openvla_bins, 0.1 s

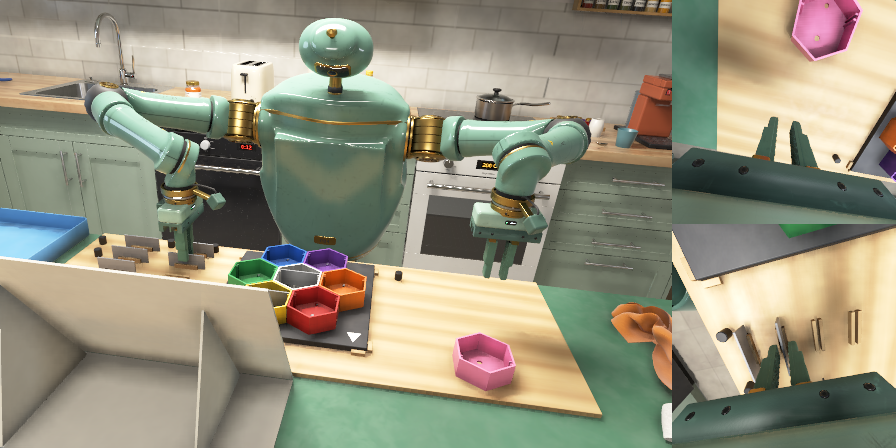R -315 60 972, -5 90 42, -12 41 -90, 14. L 287 85 838, -6 90 42, -99 -10 9, 18. Base. Camera 531, 6 -90 -42

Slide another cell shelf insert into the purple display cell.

128 128 128 128 128 128 31 128 128 128 128 128 128 42 128 128 128
